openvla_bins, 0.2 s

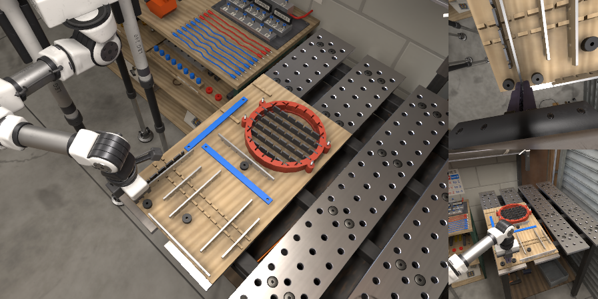R -225 115 881, 2 49 87, 72 60 -35, 4. Base. Camera 859, 1 -52 -85

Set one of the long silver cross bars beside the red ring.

128 128 128 128 127 129 1 128 128 128
